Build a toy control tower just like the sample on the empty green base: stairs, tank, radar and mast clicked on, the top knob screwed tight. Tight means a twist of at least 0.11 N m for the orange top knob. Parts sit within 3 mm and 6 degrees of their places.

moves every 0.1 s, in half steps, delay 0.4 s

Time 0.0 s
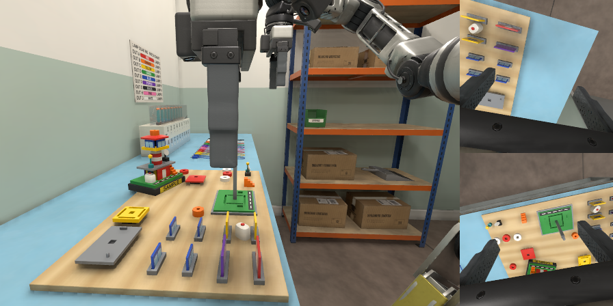C513 R530491401500600500496500400110e595437431 L499512304500600500496500400110e533472242

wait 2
R502500503498504501500
R502498508498508501500
R506496513497512502500
R506496517495516503500
R508498521493520504500e525510510
R510498524493524504500
R513498525491528505500
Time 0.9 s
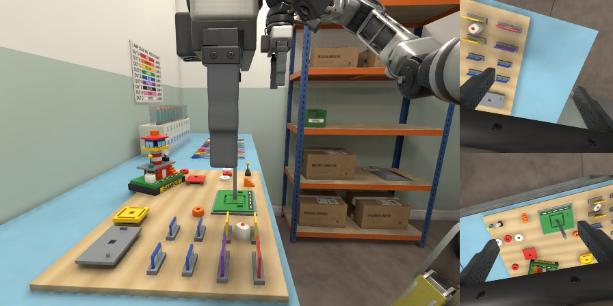C513 R531490402499600499492499400110e596437432 L499512304500600500496500400110e533472242

R515500528489532505500
R515502528486534504500e536526520
R516504526483536503500
R515508521480538503500
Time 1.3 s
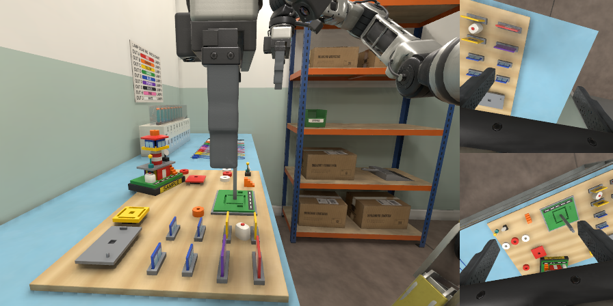C513 R533490407495600494476493403110e602440435 L499512304500600500496500400110e533472242

R513512518479538501500
R512516512476536498500
R509518504475536497500
R505518497474534495500e514556519
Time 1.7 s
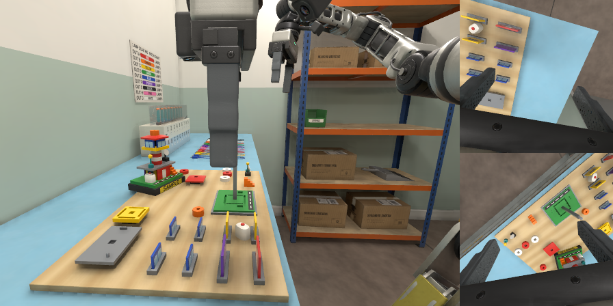C513 R536490412489598484451481415110e610447440 L499512304500600500496500400110e533472242

R500520488473532493500e504564521
R495520480471530492500e495564519
R493518469471526492500e490560515
R490516461472522489500e479558512
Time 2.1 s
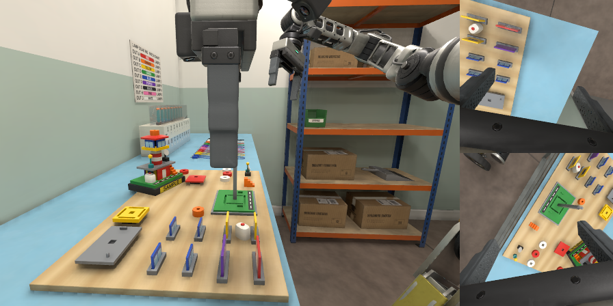C513 R538494414484594470429467437110e616458445 L499512304500600500496500400110e533472242

R486512454476518487500e470556512
R484510447479516485500e460548508
R485506441481512484500
R486500438482510483500e449538501
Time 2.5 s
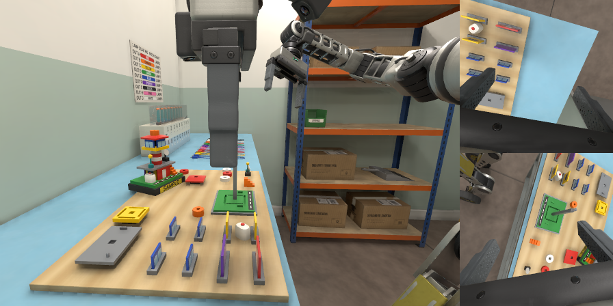C513 R537498409481586453416461462110e615472449 L499512304500600500496500400110e533472242

R487496436487508482500e445524498 Le501498502
R490494434491506482500e443514495
R491490428496504482500e436504492 Le502500499
R494490433500504484500e440496490
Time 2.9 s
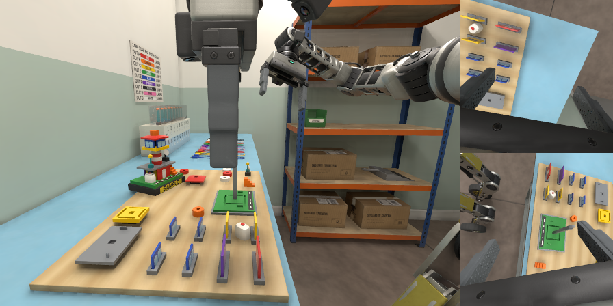C513 R534500397485580442408467478110e607483450 L499512304500600500496500400110e533472242

R499490440502504485500e448490487 Le500502500
R502492445505504485500e452482487 Le500500500
R502490450507504489500e458476486
R505492455510506489500e460476484
